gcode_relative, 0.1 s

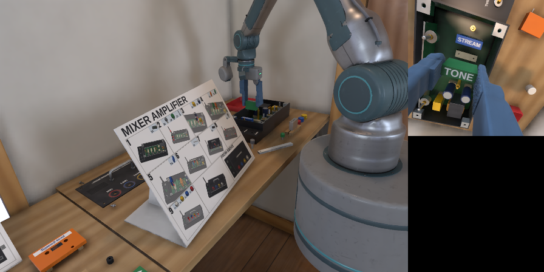R 507 -256 906, 0 0 -100, 100 2 0, 48. Base. Camera -46 691 1282, 58 -69 -43, -78 -62 -7

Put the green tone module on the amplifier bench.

G91 G1 X0.1 Y5.7 Z7.4 A1.1 B0.1 C0.0 S39.0
